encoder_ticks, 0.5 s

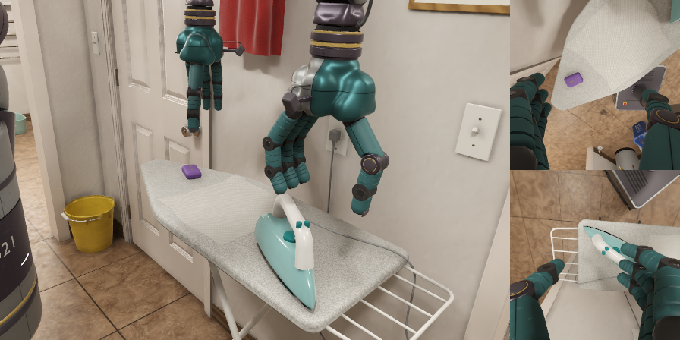R joints -17 54 12 82 -33 58 -94, 720 102 1113, 0 -1 -100, -76 65 0, 119, tips 0 -82 232, 37 65 234, 0 65 234, -37 65 234. L joints 10 12 -31 120 -15 37 61, 424 555 1125, 0 0 -100, 0 -100 0, 202, tips 0 120 232, 37 -117 234, 0 -117 234, -37 -117 234. Torso joints 244. Camera 611 -591 1427, -2 92 -38, 100 4 4
1859,2657,2183,2984,1667,2712,980,119,0,-82,232,37,65,234,0,65,234,-37,65,234,2163,2187,1696,3414,1879,2471,2743,202,0,120,232,37,-117,234,0,-117,234,-37,-117,234,244

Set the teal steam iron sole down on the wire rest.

1870,2675,2230,2997,1619,2705,808,81,0,-60,232,37,49,234,0,49,234,-37,49,234,2163,2187,1696,3414,1878,2472,2744,202,0,120,232,37,-117,234,0,-117,234,-37,-117,234,244
